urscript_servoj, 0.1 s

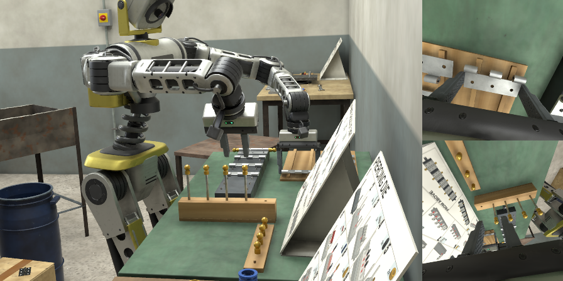R joints 94 51 -95 53 124 -98 -103, 511 -342 205, -16 50 -85, -96 -29 0, 33. L joints 74 35 -92 88 -103 78 -19, 473 156 24, 0 -1 -100, -96 -28 0, 99. Torso joints 437. Base. Camera 1067 -1470 511, -47 86 -22, 88 47 -5
servoj([1.6337, 0.8814, -1.6536, 0.9240, 2.1647, -1.7031, -1.7905]) # right
rq_move(180) # right
servoj([1.2842, 0.6034, -1.6128, 1.5279, -1.7965, 1.3541, -0.3290]) # left
rq_move(25) # left
set_torso([0.437])
set_base([0.000, 0.000, 0.0000])

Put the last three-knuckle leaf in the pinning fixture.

rq_move(44) # left
set_base([0.000, 0.000, 0.0002])
